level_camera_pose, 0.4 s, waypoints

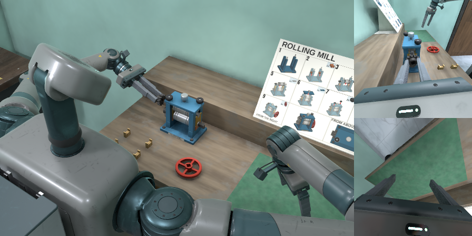R 363 890 708, 33 94 8, -25 0 97, 120. L -70 895 1212, 76 35 -55, -55 -12 -83, 28. Base. Camera 1008, 1 64 77, 100 -1 0
R591723427533594508475500597120 L483724553576535445445488417028 B500500500

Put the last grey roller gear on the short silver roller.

L485723551576534445445488417000
